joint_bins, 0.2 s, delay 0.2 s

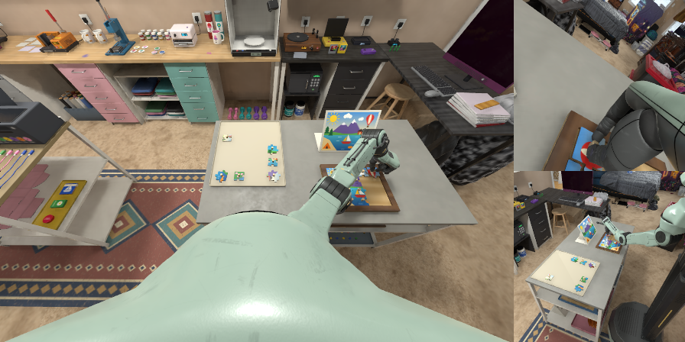R joints 43 49 46 -35 -73 59, 571 -607 49, -2 -5 -100, -15 -99 5, 0, tips 20 43 148, 22 68 150, 8 54 76, -14 51 67. Torso joints 606. Base. Head 0 57. Camera 100 -19 774, 54 1 -84, 0 -100 -1

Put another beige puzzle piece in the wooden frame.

128 128 126 128 129 129 1 128 128 128 128 128 128 128 128 128 128 128 128 128 128 128 128 128 128
